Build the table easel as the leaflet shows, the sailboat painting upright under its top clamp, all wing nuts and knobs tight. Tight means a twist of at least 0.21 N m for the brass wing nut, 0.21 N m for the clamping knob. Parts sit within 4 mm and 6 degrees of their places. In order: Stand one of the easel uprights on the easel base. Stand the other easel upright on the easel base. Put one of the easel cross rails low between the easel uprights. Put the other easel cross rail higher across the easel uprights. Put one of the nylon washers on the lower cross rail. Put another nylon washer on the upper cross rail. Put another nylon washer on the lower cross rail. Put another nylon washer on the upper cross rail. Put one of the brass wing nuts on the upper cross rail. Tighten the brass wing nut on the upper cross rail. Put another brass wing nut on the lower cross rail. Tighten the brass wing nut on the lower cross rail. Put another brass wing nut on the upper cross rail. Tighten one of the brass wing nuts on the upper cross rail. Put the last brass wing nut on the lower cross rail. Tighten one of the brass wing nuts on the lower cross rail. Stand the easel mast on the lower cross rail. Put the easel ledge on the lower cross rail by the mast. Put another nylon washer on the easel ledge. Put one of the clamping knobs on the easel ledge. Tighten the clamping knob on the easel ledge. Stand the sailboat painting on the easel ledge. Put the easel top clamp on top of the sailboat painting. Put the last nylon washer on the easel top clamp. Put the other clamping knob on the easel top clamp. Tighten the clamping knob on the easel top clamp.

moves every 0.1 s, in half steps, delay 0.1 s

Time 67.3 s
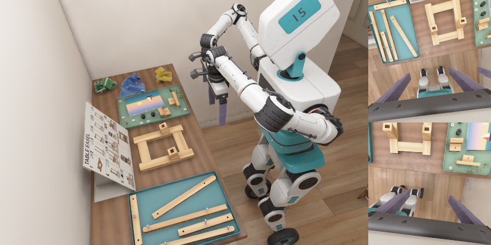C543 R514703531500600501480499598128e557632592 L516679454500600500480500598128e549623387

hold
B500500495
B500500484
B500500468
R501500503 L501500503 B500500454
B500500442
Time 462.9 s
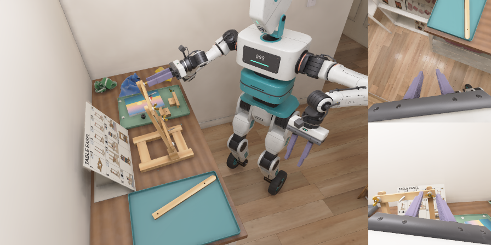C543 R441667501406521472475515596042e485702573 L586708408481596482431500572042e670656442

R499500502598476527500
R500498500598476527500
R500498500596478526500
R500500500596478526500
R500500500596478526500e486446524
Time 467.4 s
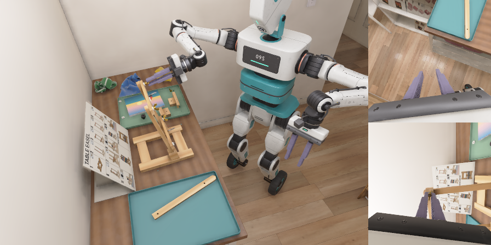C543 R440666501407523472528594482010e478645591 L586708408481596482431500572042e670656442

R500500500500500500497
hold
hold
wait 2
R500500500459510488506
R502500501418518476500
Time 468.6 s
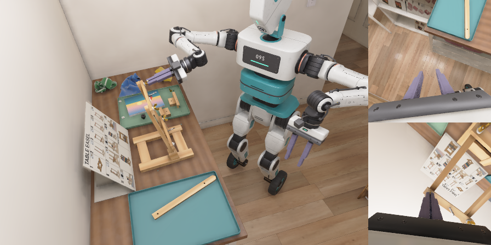C543 R440666501407523471536538415002e476656590 L586708408481596482431500572042e670656442

R501502498402524473500
R501502498402524473500
R498502499402522473500
R500500500404522474500
R502500501404524474500
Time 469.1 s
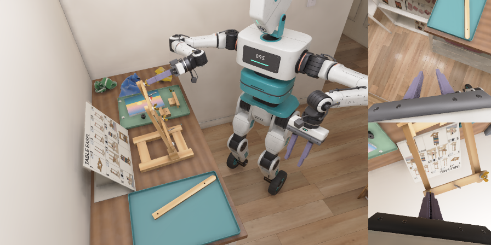C543 R440666501407522471514446417002e475666588 L586708408481596482431500572042e670656442

R500500500402524473500e502538487
R498502499402522473500
R501500498404522472500
R501500498403524471500
R501500498402524473500
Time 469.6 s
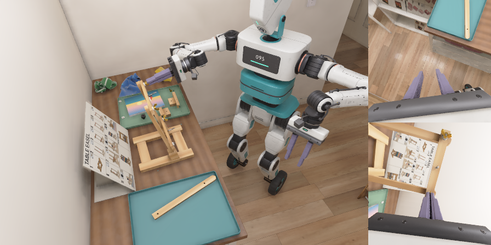C543 R440666502407521471480402492002e475678585 L586708408481596482431500572042e670657442

R500500500404522474500
R500500500404522472500e513544482
R501500498403522471500
R501500498402522473500
R500500500402522473500
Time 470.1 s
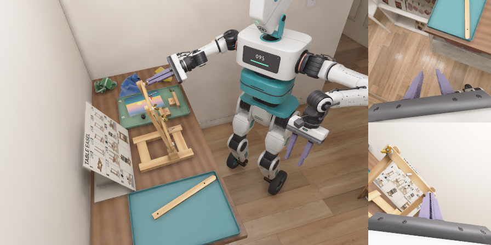C543 R440667501406522472465445575002e479691580 L586708408481596482431500572042e670656442

R500500500402522473500e525548472
R500500500404524474500
R500500500404524474500
R498500499402522473500e538546465
R500500500402522473500
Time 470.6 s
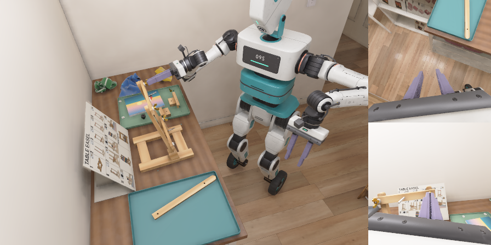C543 R441667501406522473482536591002e487705571 L586708408481596482431500572042e670656442

R500500500404524474500
R500500500404524474500e548536457
R500500500404522472500
R500498500404522474500
R500498500410522475500e552522459
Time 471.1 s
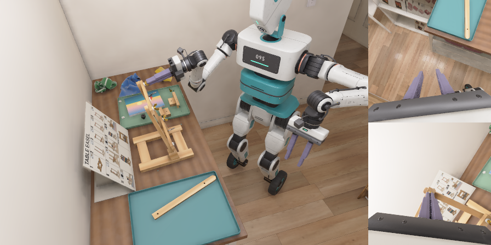C543 R440666501407523472515595526002e500715560 L586708408481596482431500572042e670656442

R500500500444514483500
R500500500480504495500
hold
R500500500500500500500
hold
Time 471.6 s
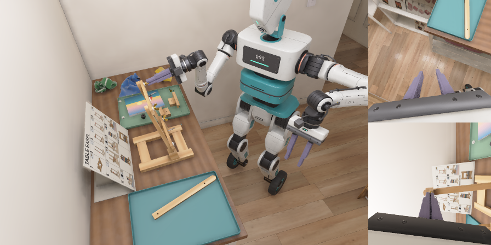C543 R440666501407523471529594482002e508718555 L586708408481596482431500572042e670656442

hold
hold
hold
hold
R500500500500500500540
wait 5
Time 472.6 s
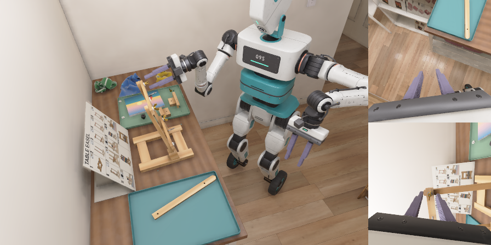C543 R440666501407523472529594482042e508718554 L586708408481596482431500572042e670656442

R500500500504500502500
R500500500537492512500
R500500500574482522500e454482537
R500500500595478525500
R500500500598478527500
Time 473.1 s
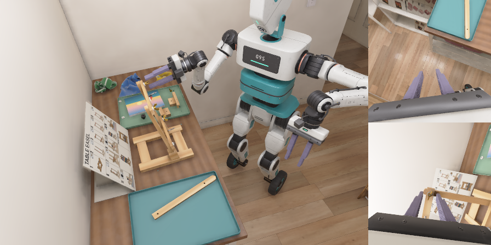C543 R440666501407522472517597520042e503717558 L586708408481596482431500572042e670656442

R501500498596476526500e446464544
R501500498596476526500
R502502501596478526500
R502502501598478527500e458454539
R500500500598476527500
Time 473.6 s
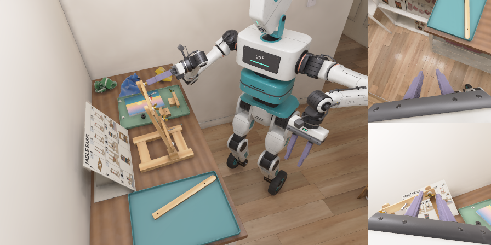C543 R441667501406522473484542589042e489707569 L586708408481596482431500572042e670656442

R499500502596478526500
R500500500596478526500
R501500498596478526500e473444531
R500500500596478526500
R499500502596476526500
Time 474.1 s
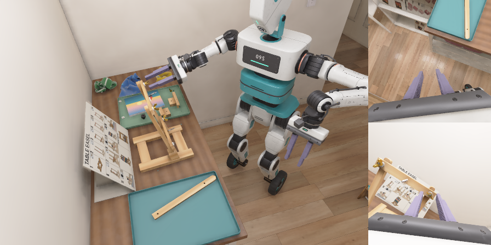C543 R441667501406521473466450580042e480693578 L586708408481596482431500572042e670656442

R500502500596476526500
R500500500598478527500
R500498500598478527500
R498498499596478526500
R500500500596476526500e494450517
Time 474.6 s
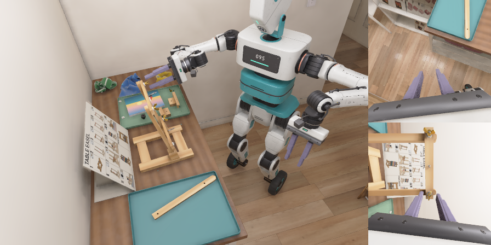C543 R440666502406521472479402499042e476680584 L586708408481596482431500572042e670656442

R500500500596476526500
R501500498596478526500
R501500498598478527500
R501500498598476527500
R502500501596476526500
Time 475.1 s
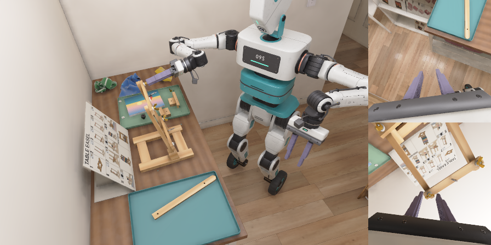C543 R440666501407521471511442420042e475668588 L586708408481596482431500572042e670656442

R501500503596478526500e503456513
R500500500597478529500
R500500500597476529500
R500500500596476526500
R500500500596478526500
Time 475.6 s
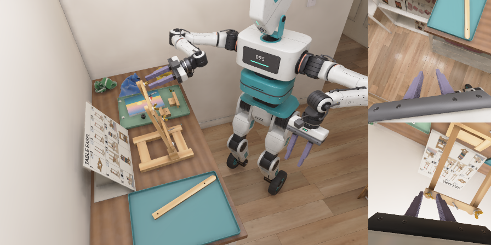C543 R440666501407522471535532412042e476657590 L586708408481596482431500572042e669657442

R501500498598478527500
R501500498598478527500
R500500500593478525500e512458504
R499500502559486516500
R500500500521494506500
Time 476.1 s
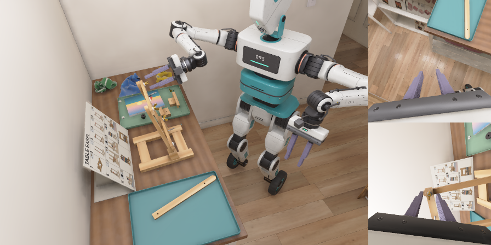C543 R440666501407522472529593478042e478646591 L586708408481596482431500572042e669656442

hold
R500500500500500500496
hold
hold
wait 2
R500500500500500500496
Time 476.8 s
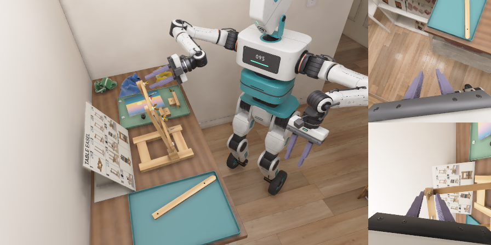C543 R441666501407522471528594482038e478645591 L586708408481596482431500572042e670656442

hold
R500500500500500500496
hold
R500500500500500500496
hold
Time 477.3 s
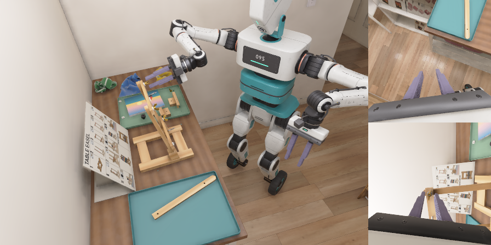C543 R441666501407522471528594482030e478645591 L586708408481596482431500572042e670656442

R500500500500500500496
hold
R500500500500500500496
hold
R500500500500500500496
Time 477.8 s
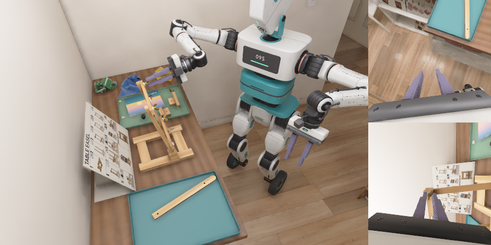C543 R441666501407522471528594482018e478645591 L586708408481596482431500572042e670656442

hold
R500500500500500500496
hold
R500500500500500500497
hold
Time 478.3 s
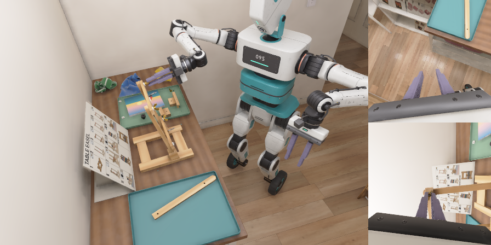C543 R441666501407522471528594482010e478645591 L586708408481596482431500572042e670656442

R500500500500500500497
hold
hold
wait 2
R500502500458510485506
R500502500416520475500
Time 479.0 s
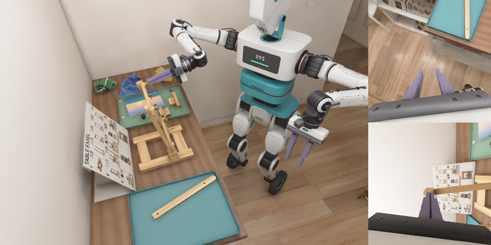C543 R441666501407522471528594482002e478645591 L586708408481596482431500572042e670656442

R498502499402524473500
R499502497401524470500
R500502500398522471500
R500500500398522471500
R500500500400524472500e494534495
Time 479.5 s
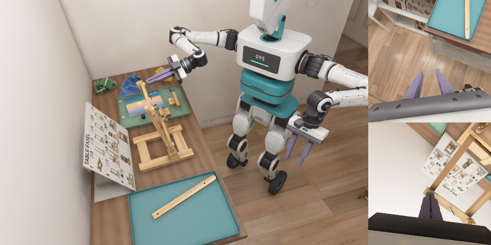C543 R441666501407522471536537414002e476655590 L586708408481596482431500572042e670656442

R498500499400524472500
R500500500400524472500
R498500499400522472500
R498500499400522472500
R500502500400524472500
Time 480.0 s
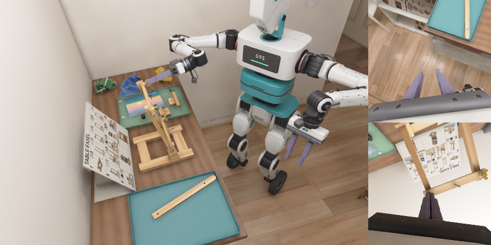C543 R440666502407522471513443419002e475666588 L586708408481596482431500572042e670656442

R500500500400524472500e502538487
R498500499400524472500
R498500499401524470500
R500500500408522474500
R502500501443514485500
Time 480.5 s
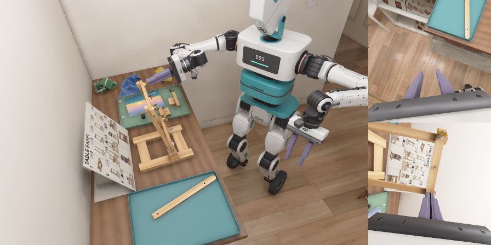C543 R440666502407521471478402499002e475678585 L586708408481596482431500572042e669657442

R500500500480504495500
hold
R500500500500500500500
R500500500494502499500
R501502498461510489500
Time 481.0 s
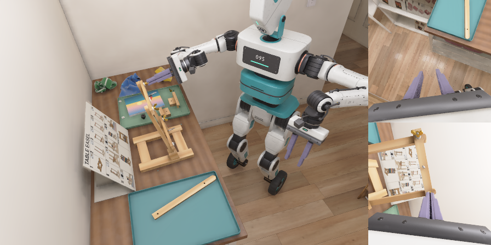C543 R440666502406521472472407525002e476682584 L586708408481596482431500572042e669657442

R501502498424518477500
R500502500408520474500e513544482
R500502500412520475500
R500502500446512484500
R498502499480504495500
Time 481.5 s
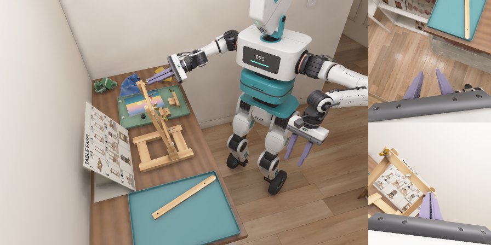C543 R440667502406521472465447578002e479691579 L586708408481596482431500572042e669657442

hold
hold
R499502497461508489500
R499502497420518477500e520540479
R498502499406522473500
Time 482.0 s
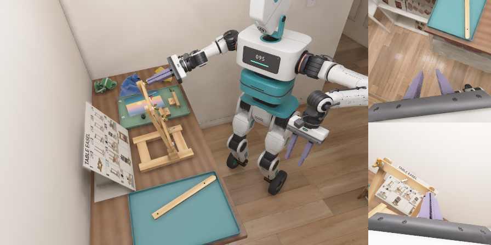C543 R440667501406521472466466588002e480694578 L586708408481596482431500572042e669657442

R500502500412520475500
R500502500445512485500
R498502499480504495500
R498502499
hold
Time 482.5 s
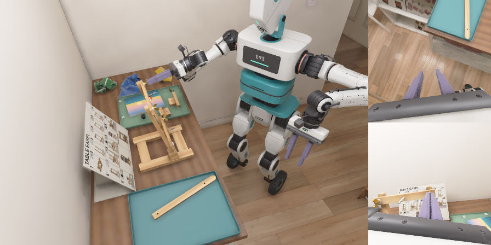C543 R440667501406522472479528594002e486703572 L586708408481596482431500572042e670656442

R500502500495502497500
R500502500461510489500
R500500500426518478500e529532474
R500500500410522475500
R500500500412520475500
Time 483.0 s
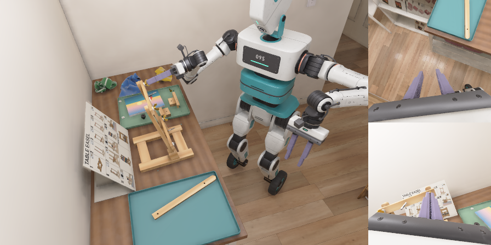C543 R440667501407522472489556582002e489707569 L586708408481596482431500572042e670656442

R500500500446512484500
R499500502480506495500
hold
hold
hold
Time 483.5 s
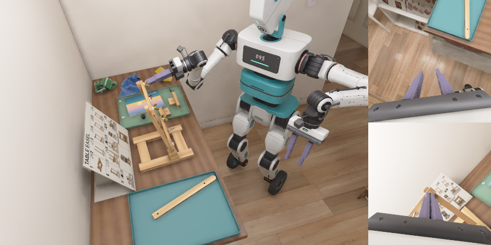C543 R440666501407522472505585552002e496713564 L586708408481596482431500572042e670656442

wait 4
R497500501461510489500e516512486
R497500501420518477500
R500500500406522473500
R500498500412520475500e552522459
R500500500445512485500
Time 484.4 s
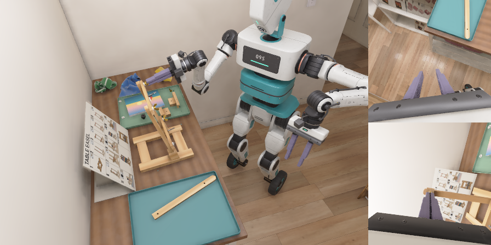C543 R440666501407523472524597499002e503717558 L586708408481596482431500572042e670656442

R500500500480504495500
hold
hold
R500500500500500500540
hold
hold
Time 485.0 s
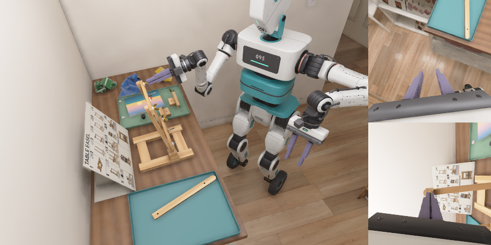C543 R440666501407523472529594482002e507718555 L586708408481596482431500572042e670656442

hold
hold
hold
R501500498523494507500
R501498498561486517500e461484529
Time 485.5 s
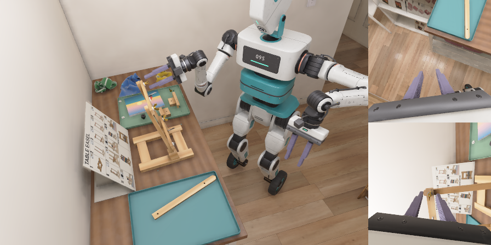C543 R440666501407523472528595484042e507718555 L586708408481596482431500572042e670656442

R500498500588480525500
R499500502596478526500
R500500500596476526500e445466546
R500502500598476527500
R500502500598478527500
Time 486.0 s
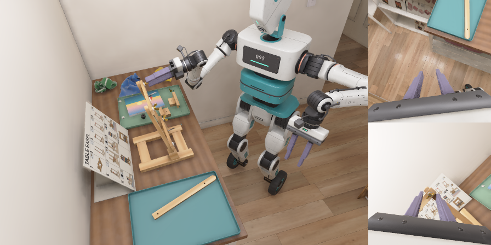C543 R440666501406522472500577563042e495712564 L586708408481596482431500572042e670656442

R499500497596478526500e458454539
R498500499596476526500
R499500502596476526500
R502500501596478526500
R500500500596478526500e471446530
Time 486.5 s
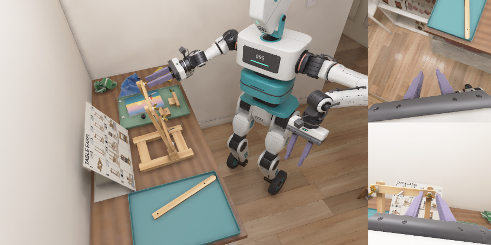C543 R440667501406521472471494595042e483700575 L586708408481596482431500572042e670656442

R500502500598476527500
R500502500598476527500
R501500498596478526500
R500500500596478526500
R500500500575482520500
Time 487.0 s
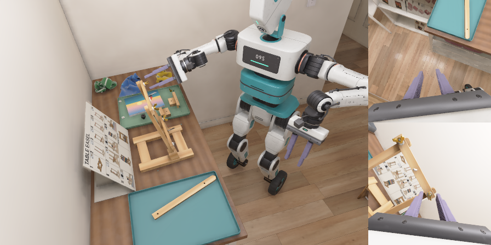C543 R440667502406521472469415543042e477686582 L586708408481596482431500572042e670656442

R500500500536490509500
hold
R500500500500500500500
R500500500500500500496
hold
hold
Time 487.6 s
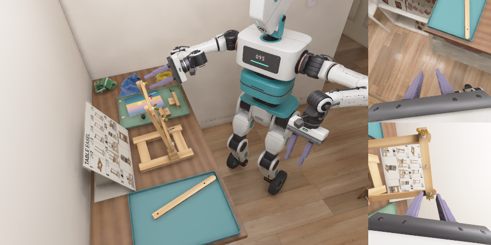C543 R440667502407521471473405518042e476681584 L586708408481596482431500572042e670656442

R500500500498502499496
hold
R500498500500500500496
hold
R500500500500500500496
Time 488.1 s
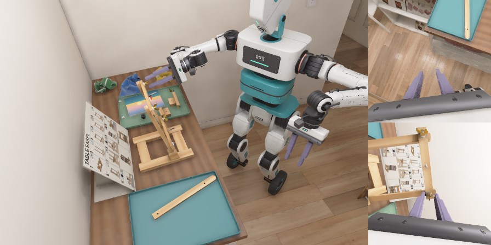C543 R440667502406521472473405518030e476681584 L586708408481596482431500572042e670656442

hold
R500500500500500500496
R500500500
R500500500500500500496
hold
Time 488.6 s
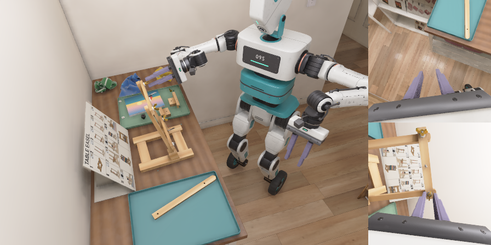C543 R440667502406521472473405518018e476681584 L586708408481596482431500572042e670656442

R500500500500500500496
hold
R500500500500500500496
hold
R500500500500500500497
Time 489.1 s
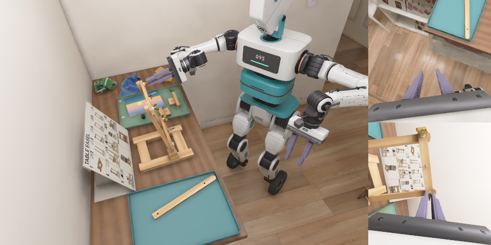C543 R440667502406521472473405518010e476681584 L586708408481596482431500572042e670656442

hold
R500500500500500500497
hold
hold
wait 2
R501500498462508490506e502512496
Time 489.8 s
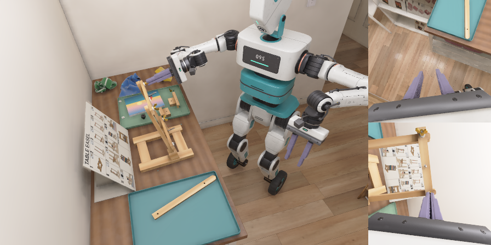C543 R440666502406521472473405518002e476681584 L586708408481596482431500572042e670656442

R501500498423516479500
R501500498410520475500
R501500498416520475500
R501500498447512485500
R501500498480504495500
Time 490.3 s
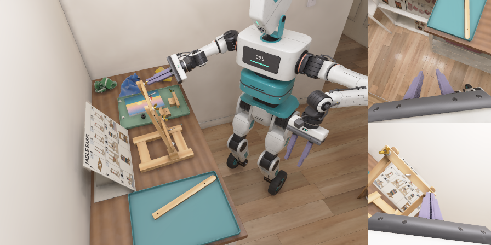C543 R440667502406521473465443574002e478689580 L586708408481596482431500572042e669656442

hold
hold
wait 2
R501500498461508489500
R499498497423518479500e516536481
R499498497410520475500
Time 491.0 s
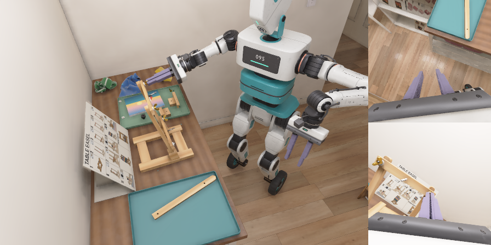C543 R440667502406522473466464587002e480693579 L586708408481596482431500572042e669656442

R499500497413520476500
R500500500443512485500
R500500500476504495500
R500500500494502499506
hold
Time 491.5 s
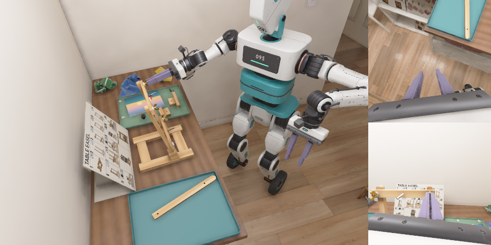C543 R440667501406522472475513596003e484701574 L586708408481596482431500572042e670656442

hold
hold
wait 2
R501498498459508488500
R501500498421518478500e529538474
R501500498405522475506
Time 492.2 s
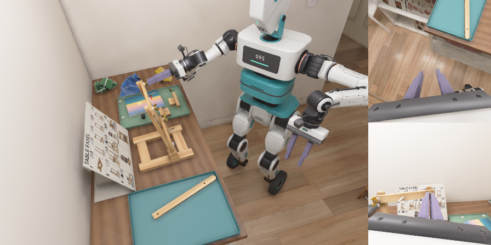C543 R440667501406522473481532593004e486702572 L586708408481596482431500572042e670656442

R501500498410520475500
R501500498441512484506
hold
R501500498490502497506
hold
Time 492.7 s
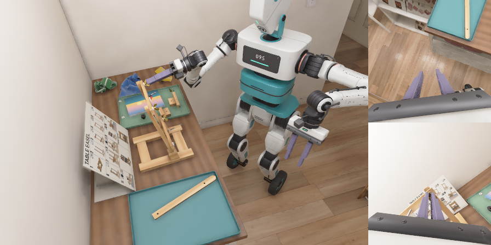C543 R440667501407522472498574567007e493710566 L586708408481596482431500572042e670656442

hold
hold
R501500498498500499514
R501500498498500499512
hold
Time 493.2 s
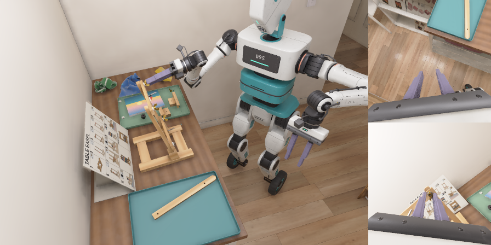C543 R440666501407523472498575566021e493710566 L586708408481596482431500572042e670656442

hold
hold
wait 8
R505498503
R513496505
R526494506e496496498
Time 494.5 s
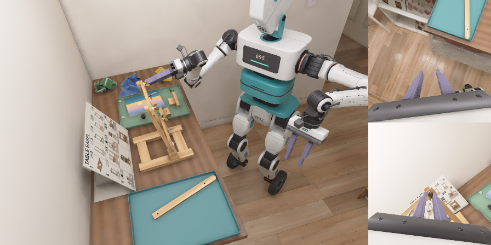C543 R441666501407523472499575566019e493710566 L586708408481596482431500572042e670656442

R533494510502500501500
R530494511508498502500
R524496510516496504500
R515500510524494505500
R508502511532492507500
